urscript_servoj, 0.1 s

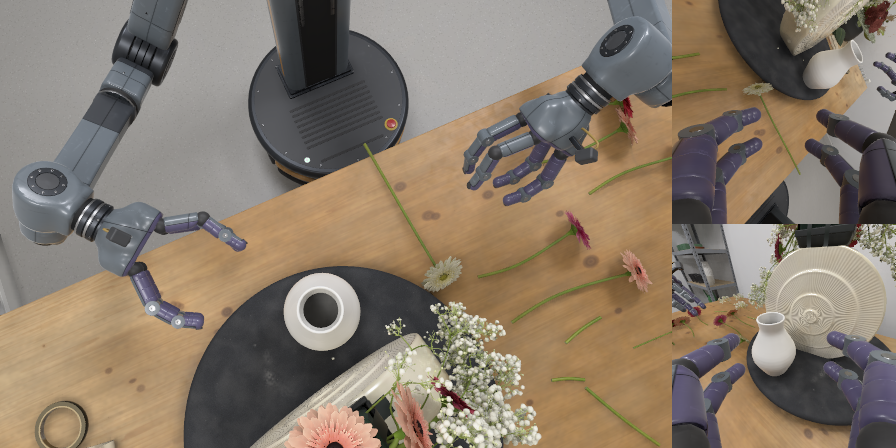R joints 0 32 39 99 -87 80 -147, 609 -450 258, 74 60 -28, 63 -78 0, 110, tips 22 -65 176, 22 64 176, -22 64 176, -22 -64 176. L joints 44 43 -35 99 -92 73 -77, 638 31 215, 22 -71 -67, -46 -68 56, 70, tips 22 50 176, 22 -39 176, -22 -39 176, -22 39 176. Torso joints 687. Camera 740 -307 1000, -18 8 -98, 41 91 0
servoj([0.0002, 0.5586, 0.6852, 1.7222, -1.5134, 1.4024, -2.5717]) # right
rq_move(69) # right
set_thumb([0.022, -0.065, 0.176]) # right
set_index([0.022, 0.064, 0.176]) # right
set_middle([-0.022, 0.064, 0.176]) # right
set_ring([-0.022, -0.064, 0.176]) # right
servoj([0.7635, 0.7505, -0.6024, 1.7325, -1.6056, 1.2791, -1.3515]) # left
rq_move(137) # left
set_thumb([0.022, 0.050, 0.176]) # left
set_index([0.022, -0.039, 0.176]) # left
set_middle([-0.022, -0.039, 0.176]) # left
set_ring([-0.022, 0.039, 0.176]) # left
set_torso([0.687])

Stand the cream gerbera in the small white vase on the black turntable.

servoj([0.0619, 0.5739, 0.6106, 1.6322, -1.4780, 1.4317, -2.6505]) # right
rq_move(67) # right
set_thumb([0.022, -0.066, 0.176]) # right
set_index([0.022, 0.066, 0.176]) # right
set_middle([-0.022, 0.066, 0.176]) # right
set_ring([-0.022, -0.066, 0.176]) # right
servoj([0.8321, 0.6995, -0.6877, 1.6997, -1.7072, 1.3190, -1.1688]) # left
rq_move(172) # left
set_thumb([0.022, 0.038, 0.176]) # left
set_index([0.022, -0.027, 0.176]) # left
set_middle([-0.022, -0.027, 0.176]) # left
set_ring([-0.022, 0.027, 0.176]) # left
